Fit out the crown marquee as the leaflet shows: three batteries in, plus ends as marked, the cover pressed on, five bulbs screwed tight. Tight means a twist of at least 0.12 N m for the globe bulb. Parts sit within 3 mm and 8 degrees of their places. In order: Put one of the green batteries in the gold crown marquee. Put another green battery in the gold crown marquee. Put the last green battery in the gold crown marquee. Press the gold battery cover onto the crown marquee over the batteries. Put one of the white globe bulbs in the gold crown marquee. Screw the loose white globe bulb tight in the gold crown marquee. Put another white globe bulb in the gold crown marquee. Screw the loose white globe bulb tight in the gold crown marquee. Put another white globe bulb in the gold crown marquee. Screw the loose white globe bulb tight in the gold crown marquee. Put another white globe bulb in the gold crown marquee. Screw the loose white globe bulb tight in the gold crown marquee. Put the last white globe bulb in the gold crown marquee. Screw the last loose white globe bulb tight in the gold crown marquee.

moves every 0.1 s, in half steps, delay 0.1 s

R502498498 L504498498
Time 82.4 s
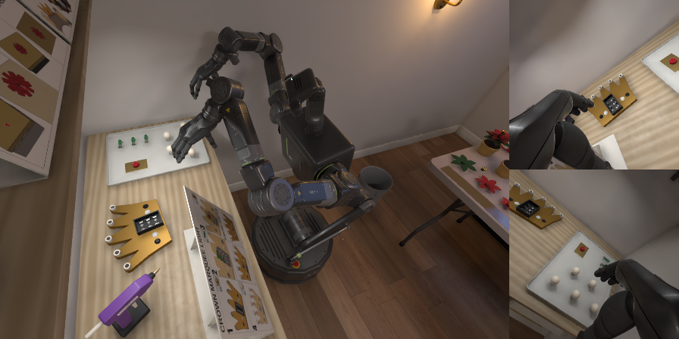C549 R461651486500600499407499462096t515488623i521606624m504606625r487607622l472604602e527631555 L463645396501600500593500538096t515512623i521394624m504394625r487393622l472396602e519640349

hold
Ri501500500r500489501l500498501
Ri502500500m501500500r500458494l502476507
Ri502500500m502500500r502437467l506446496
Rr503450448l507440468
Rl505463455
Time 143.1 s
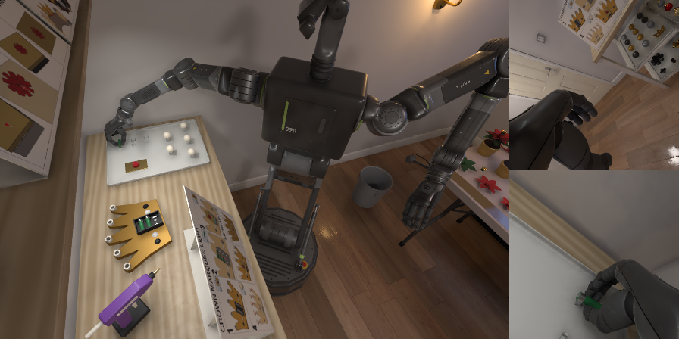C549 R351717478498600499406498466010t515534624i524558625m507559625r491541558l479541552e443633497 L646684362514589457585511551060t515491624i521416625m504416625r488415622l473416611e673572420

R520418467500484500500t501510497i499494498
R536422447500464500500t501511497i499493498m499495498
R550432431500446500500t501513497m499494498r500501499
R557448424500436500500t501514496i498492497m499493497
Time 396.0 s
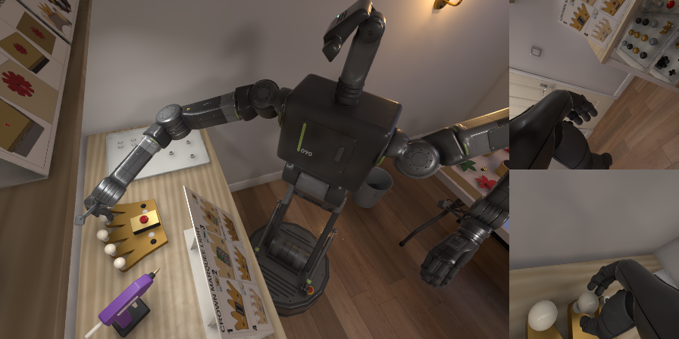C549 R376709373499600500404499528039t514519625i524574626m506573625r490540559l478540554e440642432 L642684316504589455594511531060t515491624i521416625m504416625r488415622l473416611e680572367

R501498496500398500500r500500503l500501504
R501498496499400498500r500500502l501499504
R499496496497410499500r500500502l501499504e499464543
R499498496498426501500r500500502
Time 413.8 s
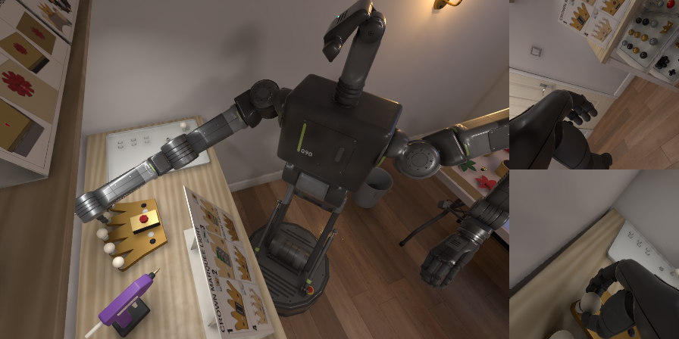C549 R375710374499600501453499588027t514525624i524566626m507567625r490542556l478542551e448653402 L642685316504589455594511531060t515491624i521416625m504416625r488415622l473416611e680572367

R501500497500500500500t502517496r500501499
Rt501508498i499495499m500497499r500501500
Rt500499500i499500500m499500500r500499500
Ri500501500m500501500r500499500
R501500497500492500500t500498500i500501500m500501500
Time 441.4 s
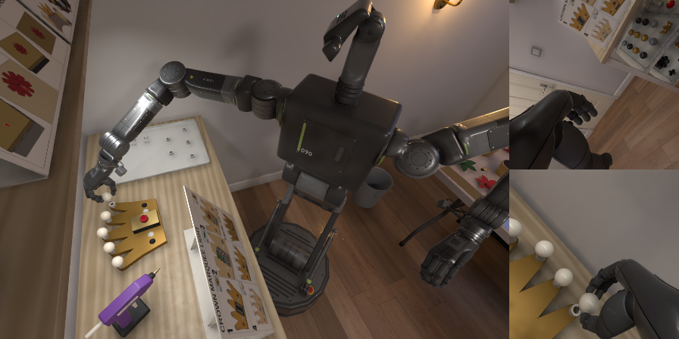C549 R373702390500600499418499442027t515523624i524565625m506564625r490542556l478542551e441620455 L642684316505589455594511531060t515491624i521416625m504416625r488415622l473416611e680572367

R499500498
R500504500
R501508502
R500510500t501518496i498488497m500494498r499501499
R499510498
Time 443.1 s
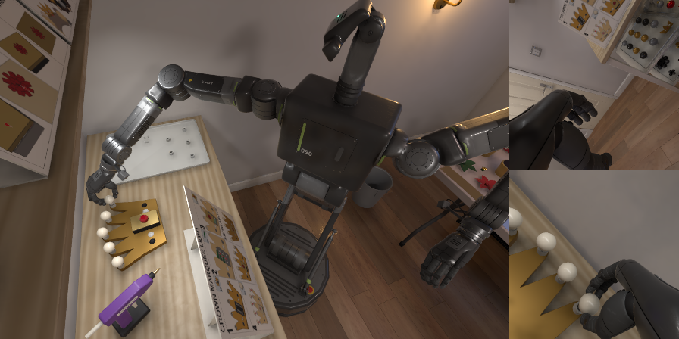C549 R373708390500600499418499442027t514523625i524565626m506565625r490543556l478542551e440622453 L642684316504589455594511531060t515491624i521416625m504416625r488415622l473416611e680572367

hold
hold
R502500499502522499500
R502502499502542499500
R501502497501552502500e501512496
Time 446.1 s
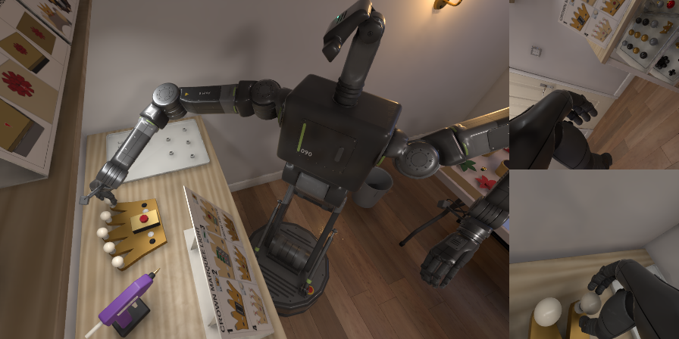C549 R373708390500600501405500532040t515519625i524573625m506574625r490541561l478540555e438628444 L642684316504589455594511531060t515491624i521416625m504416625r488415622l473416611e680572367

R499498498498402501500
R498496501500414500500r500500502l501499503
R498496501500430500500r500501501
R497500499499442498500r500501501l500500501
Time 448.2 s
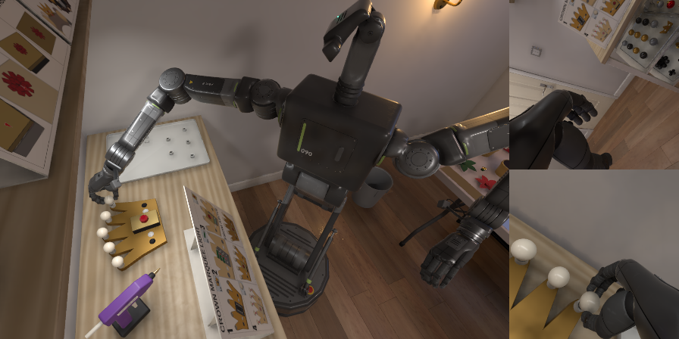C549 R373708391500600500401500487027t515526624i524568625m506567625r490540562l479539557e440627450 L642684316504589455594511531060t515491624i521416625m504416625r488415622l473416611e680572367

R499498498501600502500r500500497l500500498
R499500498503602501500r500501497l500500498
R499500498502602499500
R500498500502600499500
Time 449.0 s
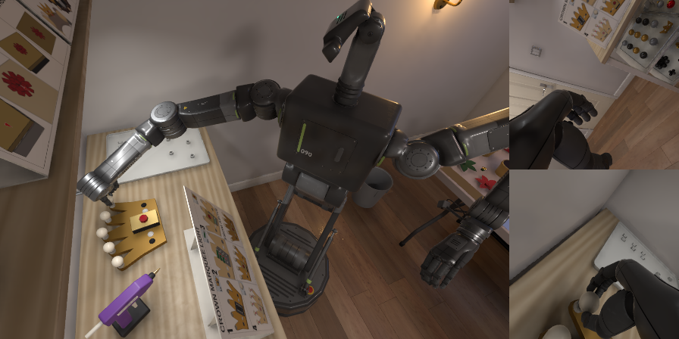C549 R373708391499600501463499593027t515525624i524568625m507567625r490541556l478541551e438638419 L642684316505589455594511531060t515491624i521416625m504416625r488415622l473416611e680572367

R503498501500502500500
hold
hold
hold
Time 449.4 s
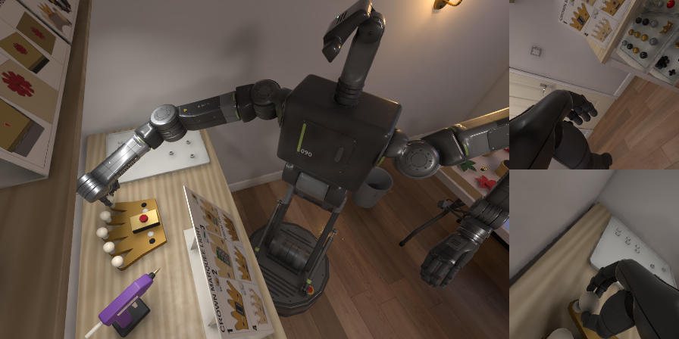C549 R374708391499600501464499593027t515525624i524568625m507567625r490543556l478542551e438638419 L642684316504589455594511531060t515491624i521416625m504416625r488415622l473416611e680572367

Rt501512497i499495499m500495498
R499498498500498500500t500503500i500498500m500498500
Rt500499500i500501500m500501500
R501500497500492500500t500499500i500501500m500501500
R501500496500460500500t500499500i500502500m500502500e495484544
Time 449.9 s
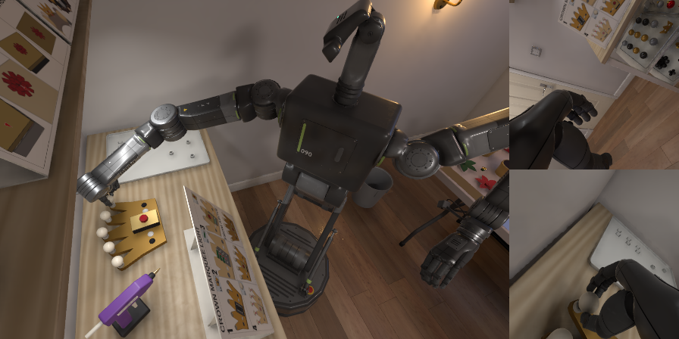C549 R374708391499600501459499591031t515524624i524570625m506569626r490543556l478542551e438638420 L642684316504589455594511531060t515491624i521416625m504416625r488415622l473416611e680572367

R499500496500424500500t500498500i500502500m500502500
R499498498500406500500t500497500i500503500m500503500
R499500498500402500500i500502500
R499498498499400498500t500498500i500500499m500502500
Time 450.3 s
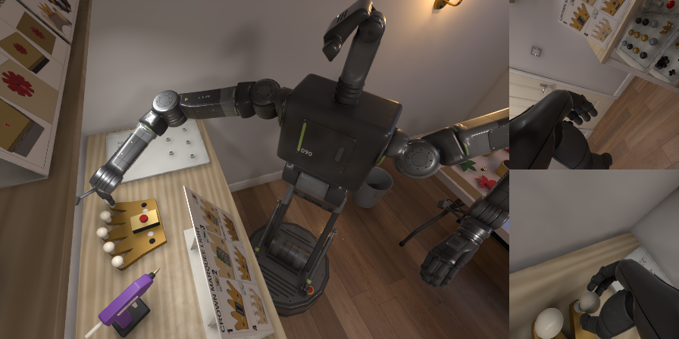C549 R373708391499600501415499553036t515521624i524573625m506572626r490543556l478542551e438633438 L642685316504589455594511531060t515491624i521416625m504416625r488415622l473416611e680572367

R499498498499400498500i500499500m500502500r500499502l500499501
R499498498500400500500i499500500r500498506l501498505
R499500496498402501500i500501501r500499504l500498504
R499498496498416501500i500501500r500497504l501498504
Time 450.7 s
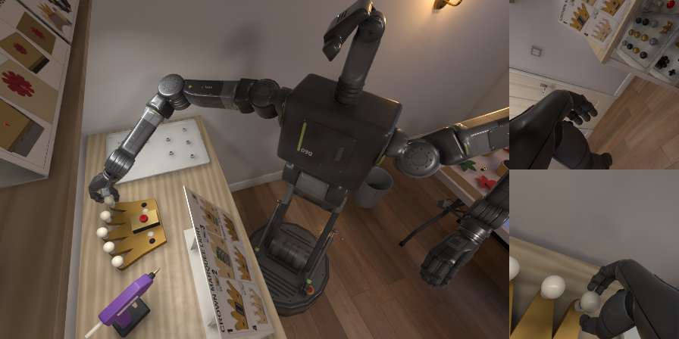C549 R374709390500600500403500477038t515520624i524573626m507574626r490541560l478540555e440627452 L642684316504589455594511531060t515491624i521416625m504416625r488415622l473416611e680572367

R499498498498432501500r500498504l501499505
R499498498497440499500
R497498499498458501500
R497498499500480500500r500501502
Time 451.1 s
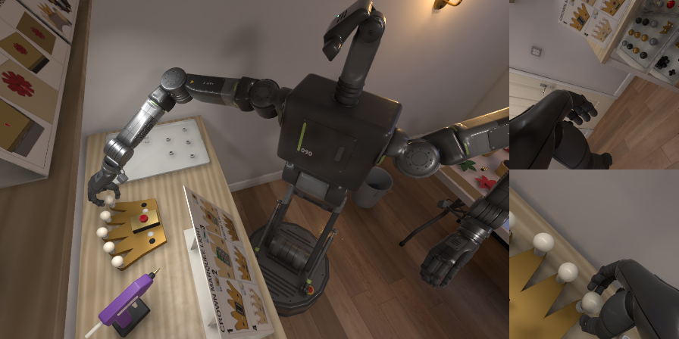C549 R373708390500600499417499445038t515520624i524573625m507574626r490539564l479539559e441626455 L642684316504589455594511531060t515491624i521416625m504416625r488415622l473416611e680572367

R499498498500494500500
hold
hold
Rt500504500i500497500m500496500
R499500498t500505500i500496500m500494500
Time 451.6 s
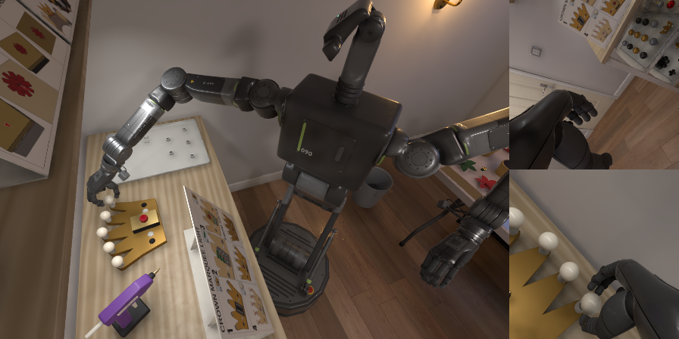C549 R373708390500600499418499443038t515520624i524573625m507573626r490540566l479539560e441626455 L642684316504589455594511531060t515491624i521416625m504416625r488415622l473416611e680572367

Rt500505500i500496500m500494500
R499500496500502500500t500505500i500496500m500494500
Rt500499500i500496500m500499499
R501498497500506500500i500496500
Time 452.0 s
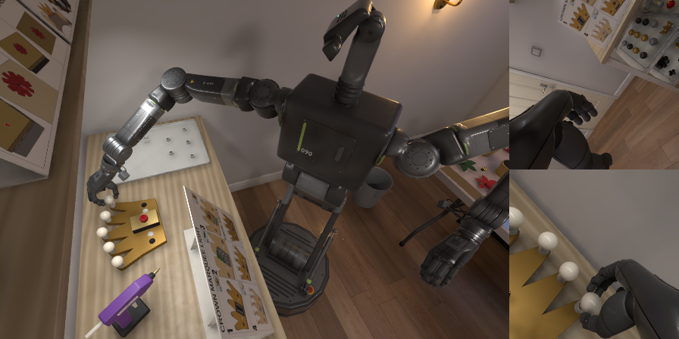C549 R373708390500600499418499443030t515524625i524568625m507568626r490540566l479539560e441626455 L642684316504589455594511531060t515491624i521416625m504416625r488415622l473416611e680572367

R501500497502524499500t500504499i499500500m500497499
R501500497502544499500t501511498i499497499m500493498r500500499l500500499
R501498497500558500500t501517496i499494498m499490497r500500497l500500497
R502498499500572500500t502519495i499491497m499489496l501500497
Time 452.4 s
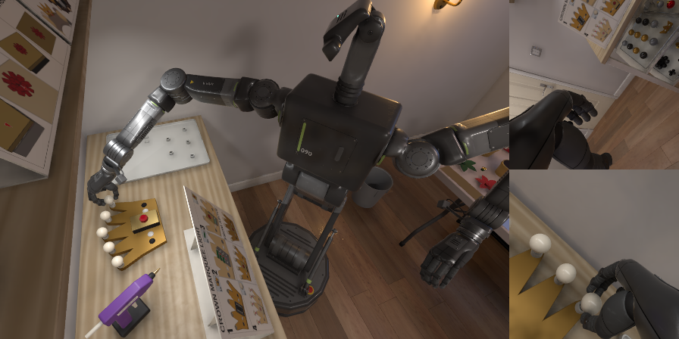C549 R373708390500600499406500467028t515525624i524567625m507568626r490540565l479539558e441626454 L642684316505589455594511531060t515491624i521416625m504416625r488415622l473416611e680572367

R502498499500588500500i499492498r500500497
R501498497501596502500m500489496r500500497l501501497
R499498498503600501500
R499498498502602499500r500500497l500500498e489530417
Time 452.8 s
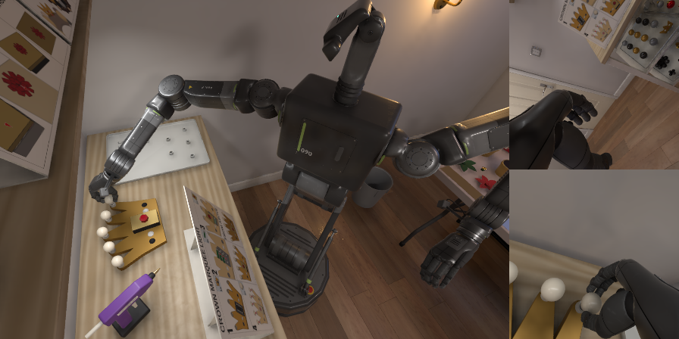C549 R373709391499600500405499532027t515526624i524567625m506568625r490540561l479540555e439632444 L642684316505589455594511531060t515491624i521416625m504416625r488415622l473416611e680572367

R501498497500602500500r500501497l500500498
R501498497500600500500
R503498497502598499500
R503498497501572497500r499501498l500501499
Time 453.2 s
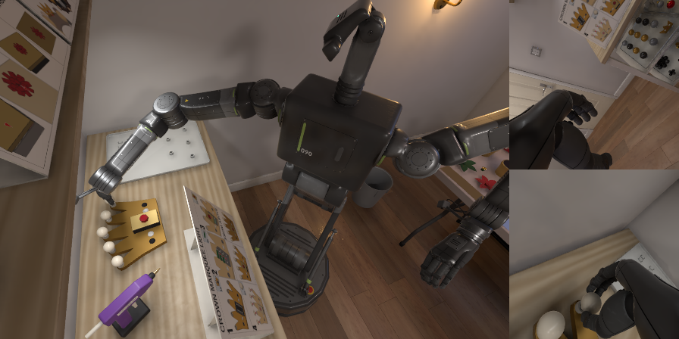C549 R373709391499600500443500582027t515526624i524567625m507568625r491541558l479540553e438638425 L642684316504589455594511531060t515491624i521416625m504416625r488415622l473416611e680572367

R505498496502534499500
R503498497500508500500
Rr500501499l500501499
hold
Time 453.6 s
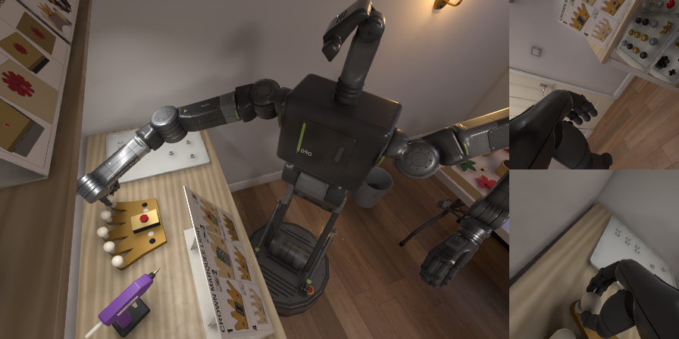C549 R374709391499600501464499593027t515526624i524567625m507568625r490542557l478541552e439639419 L642684316505589455594511531060t515491624i521416625m504416625r488415622l473416611e680572367

Rt501511498i499495499m500492498
R501498496t500503500i500499500m500498500l500499501
R500498494t500499500i500501500m500501500r500499500
Rt500499500i500501500
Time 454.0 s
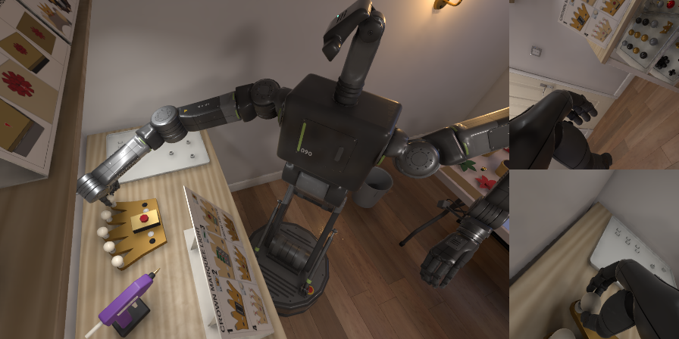C549 R374708391499600501464499593030t515525625i524569626m507570626r490542556l478541552e439639419 L642684316504589455594511531060t515491624i521416625m504416625r488415622l473416611e680572367

R498500494500486500500t500498499i500502499m500501499
R499500496500450500500t500497500i500502500m500501500
R499500498500418500500t500496500i500503500m500503500e491474593
R500498500500402500500m500502499
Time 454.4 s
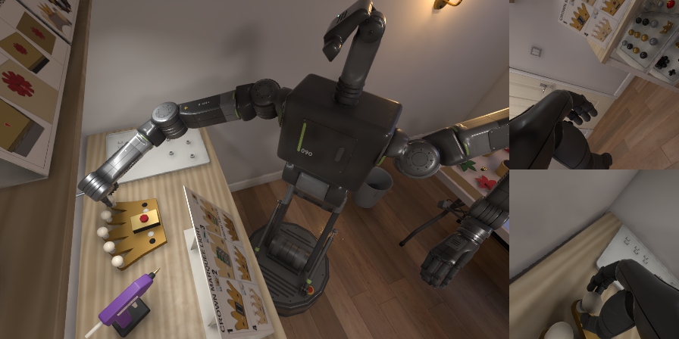C549 R373709390499600501436499577035t515522624i524572625m507573626r490541556l478540552e438637429 L642685316504589455594511531060t515491624i521416625m504416625r488415622l473416611e680572367

R500498500499402498500r500500501
R501498497499402498500r500499504l501499502
R501498497500400500500l501499505
R501498497498400501500m500499500r500499506
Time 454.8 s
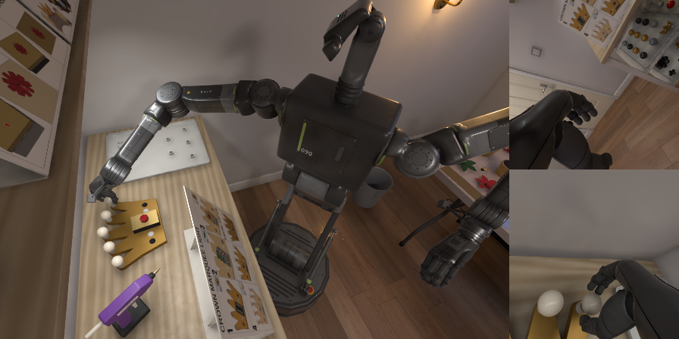C549 R374709390499600501400499507039t515520624i524573625m507574625r490540560l479539555e439631447 L642684316504589455594511531060t515491624i521416625m504416625r488415622l473416611e680572367

R499498498497404499500l500500503
R499498498498418501500r500500504l500500503
R497498499498434501500r500500502
R497498499500442500500r500500502
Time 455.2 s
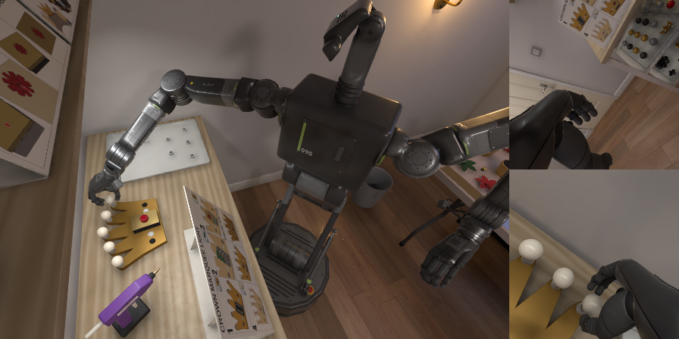C549 R374709390500600500412500453038t515520624i524573625m507573625r490540565l478539559e441626455 L642684316504589455594511531060t515491624i521416625m504416625r488415622l473416611e680572367

R496496499498462501500
R497496499498484501500
R499498498500496500500
hold
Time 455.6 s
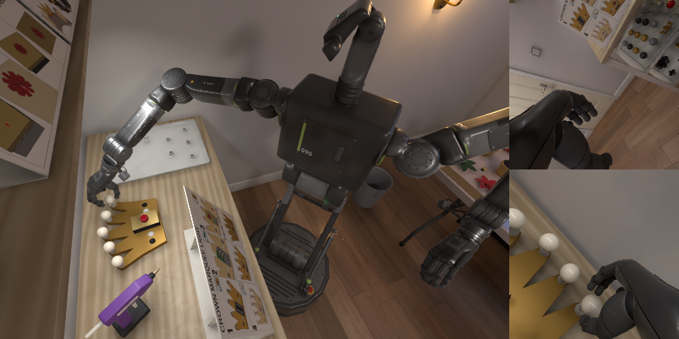C549 R374708390500600499418499442038t515520624i524573625m507573625r490540566l478539559e441626455 L642684316504589455594511531060t515491624i521416625m504416625r488415622l473416611e680572367

hold
Rt500504500i499495500m500496500
R500500500t500505500
R501500504500502500500t499500500i500495500m500496500
Rt500499500i500495500m500496500
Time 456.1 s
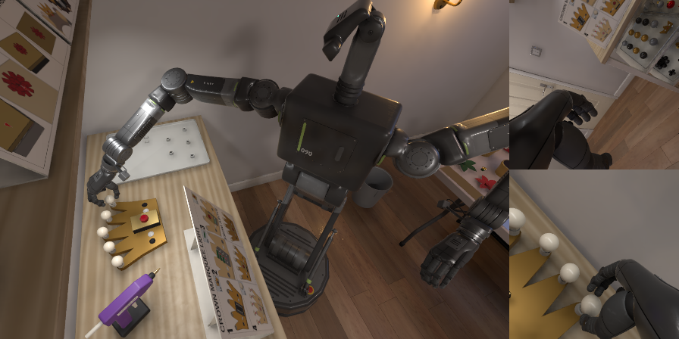C549 R374708390500600499418499443032t515522625i523568625m507569625r490540566l478539559e441626456 L642684316504589455594511531060t515491624i521416625m504416625r488415622l473416611e680572367

Ri500495500m500496500
R500500500500504500500t500504499i500498499m500499499
R502502499502524499500t501511498i499496498m500497498r500501498l501500499
R502502499502546499500t501517497i499493498m499494498r500500497l501500497
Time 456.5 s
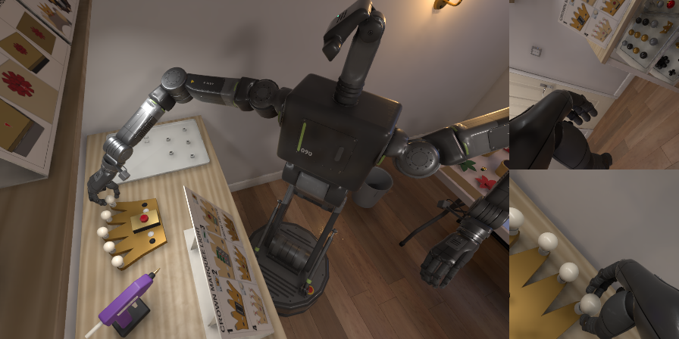C549 R374709391500600499414500448029t515524624i524567625m507568625r490540565l479539559e441626456 L642684316504589455594511531060t515491624i521416625m504416625r488415622l473416611e680572367

R501500497500558500500t501516497i499491498m499492498r500500497
R499500498500572500500i499490498m499491498r500500497l501500497
R499500498500588500500t502515496m500491497r500500497
R499500498502598499500r500500497l500500498
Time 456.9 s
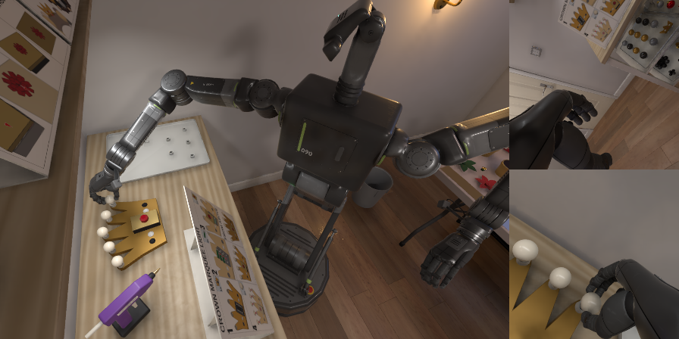C549 R374709391500600499400500497027t515525624i524566625m506568625r490540561l479539555e440629451 L642684316505589455594511531060t515491624i521416625m504416625r488415622l473416611e680572367

R499500498502600499500i498490497r500500497l500500498
R501500497502602499500
R501500497503600501500r500501498l500501498e492530407
R501500497502602499500
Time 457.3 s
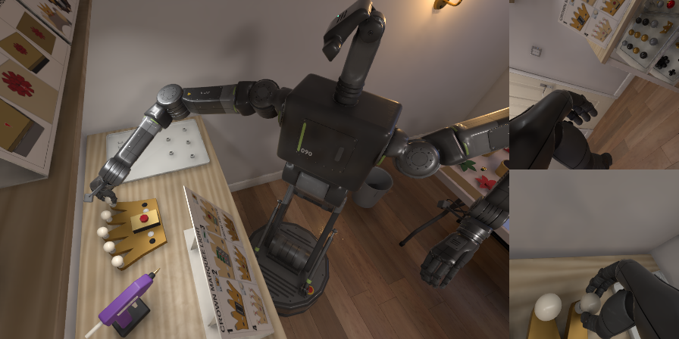C549 R373709391499600500423499564027t515525624i524566625m506567625r491540558l479540553e438636435 L642684316505589455594511531060t515491624i521416625m504416625r488415622l473416611e680572367

R503500497500600500500
R505500496500572500500r499501499l500501499
R505500496502534499500
hold
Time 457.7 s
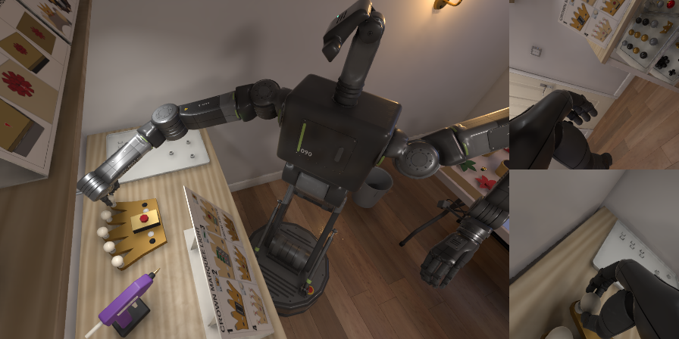C549 R374709392499600501464499593027t515525624i524566625m506567625r490541557l478541552e439640420 L642684316505589455594511531060t515491624i521416625m504416625r488415622l473416611e680572367

Rr500501499l500501499
hold
Rt501510498i499494499m500495499
Rt500502500i500498500m500499500l500499501
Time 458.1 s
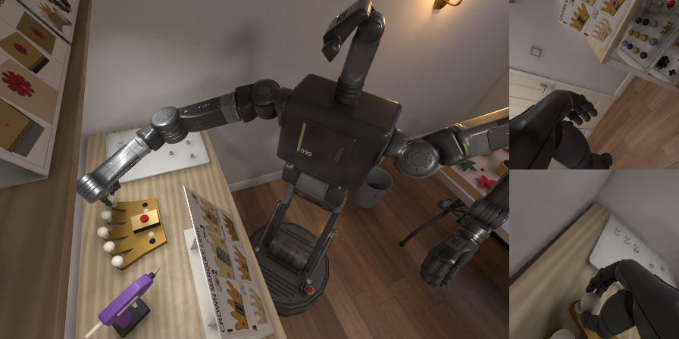C549 R374709392499600501465498594028t516525624i525567626m506568625r490542556l478542551e439640419 L642684316504589455594511531060t515491624i521416625m504416625r488415622l473416611e680572367

R501500496t500499500i500501500m500501500r500499501
R501500496497496499500t500498500i500501500
R501500496497484499500t500498500i500502500m500502500
R499500496500450500500t500497500i500502500m500502500
R497500497500420500500i499503500m500503500
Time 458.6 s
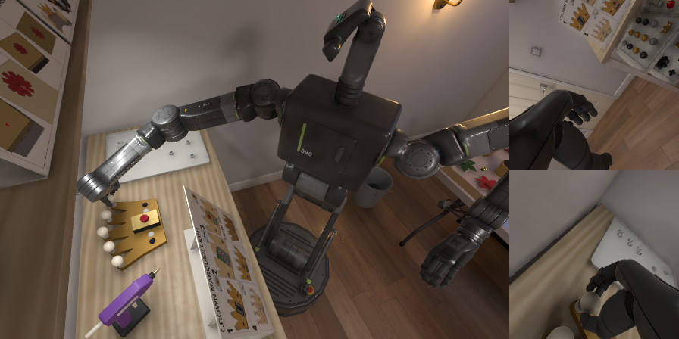C549 R374709391499600501444499583035t515522624i525570626m506572625r490541557l478541552e438640425 L642685316504589455594511531060t515491624i521416625m504416625r488415622l473416611e680572367

R498500501500404500500i499502499m500502499
R500500500500400500500
R501500497499400498500i500502500r500499504l500500502
R499498496499400498500l501499503e508456576
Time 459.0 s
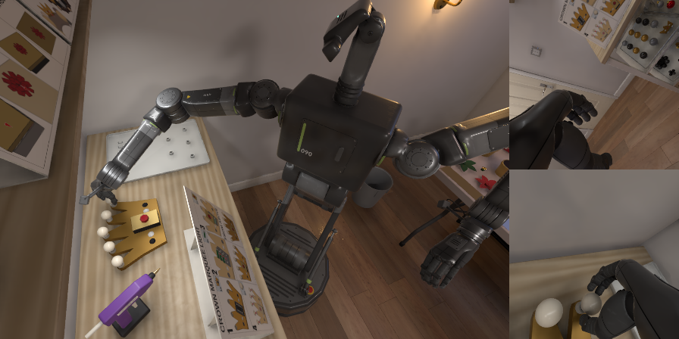C549 R374709391500600501403500526038t515521624i524573625m506573624r490540559l478541553e439634444 L642684316504589455594511531060t515491624i521416625m504416625r488415622l473416611e680572367

R499498496497398499500m500500501r500498504
R501498497498404501500r500500505l501498503
R499498498498420501500l501498503
R499498498498434501500r500501503
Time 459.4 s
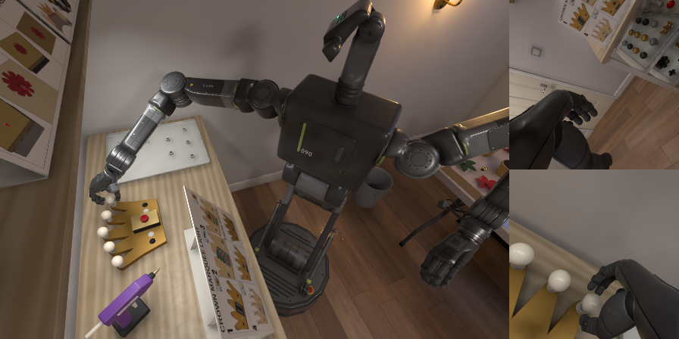C549 R374709390500600500405500469038t515521624i524573626m506573625r490540564l479539557e441627454 L642684316504589455594511531060t515491624i521416625m504416625r488415622l473416611e680572367

R497496497498442501500l500500502
R496496499498460501500r500500501
hold
Rt499500500l500501501
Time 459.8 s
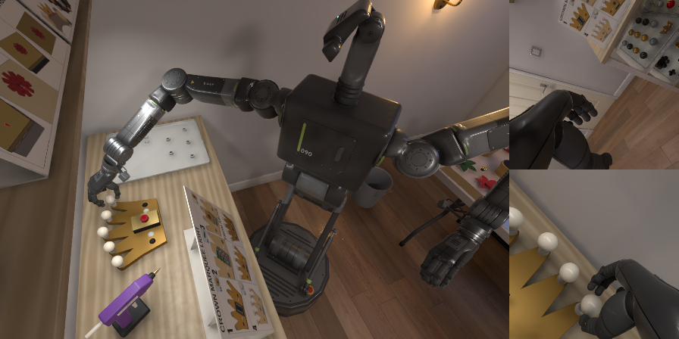C549 R374709390500600499418499443039t515520624i524573626m506573625r490540566l479539559e441626456 L642684316504589455594511531060t515491624i521416625m504416625r488415622l473416611e680572367

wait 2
Rt500504500i500495500m500495500
R500498500t500505500i500494500
R501498502t499500500i500494500m500495500
R499498503t500499500i500494500m500495500
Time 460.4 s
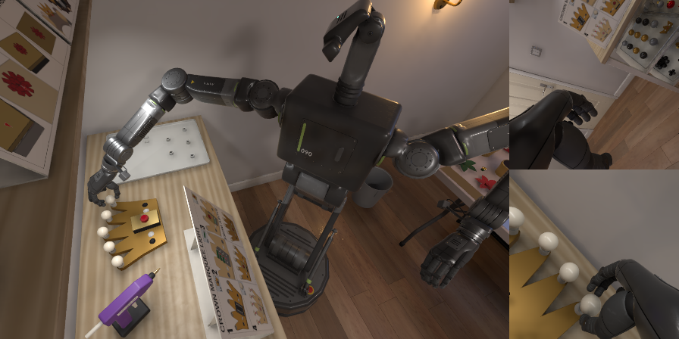C549 R374709391500600499418499443032t515522625i524569626m506569625r490540566l479539559e442626456 L642684316504589455594511531060t515491624i521416625m504416625r488415622l473416611e680572367

R500500500i500494500m500495500
R500500500502506499500t500501500i500498500m500499500
R502502499502526499500t500508499i499496499m500497499r500500499
R504502499502546499500t501515497i498493497m500494497r500500497l500500497
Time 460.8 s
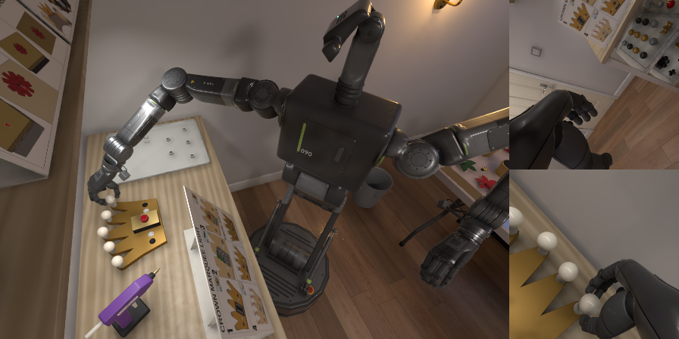C549 R373709391500600499414500449030t515522624i524566626m506566626r490540566l479539559e441626456 L642684316504589455594511531060t515491624i521416625m504416625r488415622l473416611e680572367

R502500499500556500500t502518496i498491497m500492496l501500497
R501500497500570500500t502516496i498490497m500491496r500500497
R501500496500588500500r500500497l501501498
R501500496503598501500m499492497l501501498
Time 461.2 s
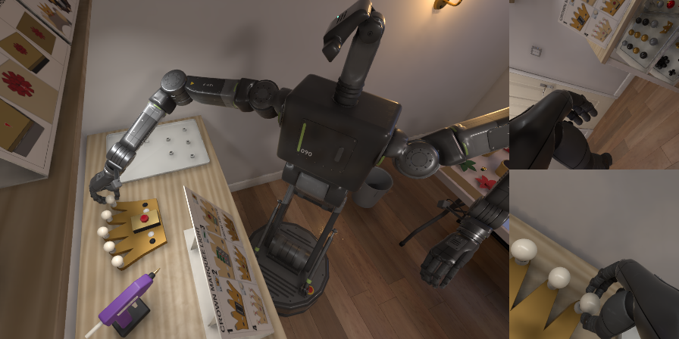C549 R374709391500600499401500489027t515524624i524566625m507566625r490540562l479539556e440629452 L642684316504589455594511531060t515491624i521416625m504416625r488415622l473416611e680572367

R501500496502600499500r500500497l500500498
R501498496500602500500r500500497l500500498
R501498496500602500500
R502498495502600499500r500501498l500501498
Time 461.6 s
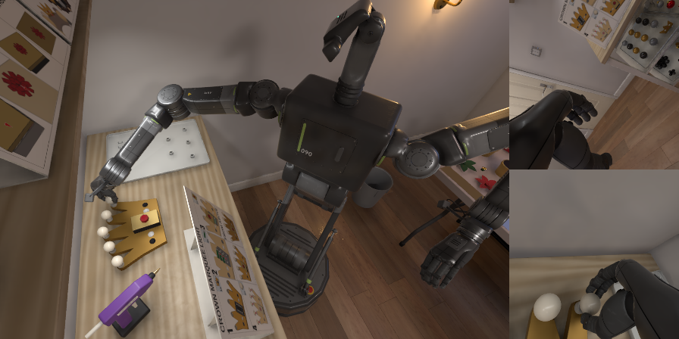C549 R374709392499600500418499557027t514523624i524565625m506566625r490540559l479540553e438638436 L642684316504589455594511531060t515491624i521416625m504416625r488415622l473416611e680572367

R502498495502598499500
R504498494502572499500
R504498494500534500500t503516496r499501499l500501499
R502498495
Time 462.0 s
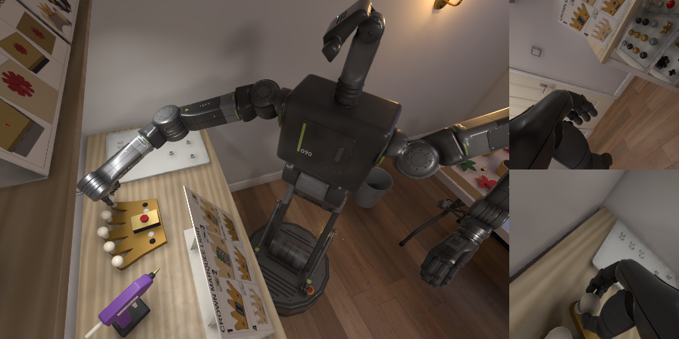C549 R374709392499600501463499593027t514524624i524566626m506566625r490541558l479541552e439642421 L642684316504589455594511531060t515491624i521416625m504416625r488415622l473416611e680572367

hold
R502498495499500498500r500501499
hold
hold
